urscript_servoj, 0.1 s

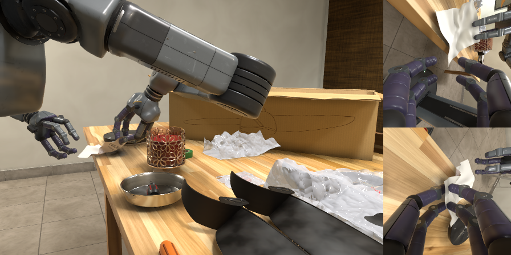R joints 43 57 -56 108 -87 66 130, 509 -43 65, -2 59 -81, 5 81 59, 0, tips 22 -6 178, 22 12 177, -22 8 178, -22 -9 177. L joints 22 81 -46 119 137 -52 79, 453 155 30, -4 -88 -47, -22 -45 86, 41, tips 22 30 176, 22 -30 176, -22 -30 176, -22 30 176. Torso joints 541. Camera -379 -660 296, 91 38 -18, 39 -92 0
servoj([0.7420, 0.9906, -0.9843, 1.8831, -1.5129, 1.1570, 2.2677]) # right
rq_move(255) # right
set_thumb([0.022, -0.006, 0.178]) # right
set_index([0.022, 0.012, 0.177]) # right
set_middle([-0.022, 0.008, 0.178]) # right
set_ring([-0.022, -0.009, 0.177]) # right
servoj([0.3766, 1.4054, -0.8029, 2.0786, 2.3844, -0.9045, 1.3809]) # left
rq_move(186) # left
set_thumb([0.022, 0.030, 0.176]) # left
set_index([0.022, -0.030, 0.176]) # left
set_middle([-0.022, -0.030, 0.176]) # left
set_ring([-0.022, 0.030, 0.176]) # left
set_torso([0.541])

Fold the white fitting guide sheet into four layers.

set_thumb([0.022, 0.020, 0.164]) # right
set_index([0.022, -0.023, 0.158]) # right
set_middle([-0.022, -0.028, 0.156]) # right
set_ring([-0.022, 0.025, 0.157]) # right
servoj([0.3613, 1.4152, -0.7787, 2.0774, 2.4157, -0.8909, 1.2244]) # left
rq_move(184) # left
set_ring([-0.022, 0.031, 0.176]) # left
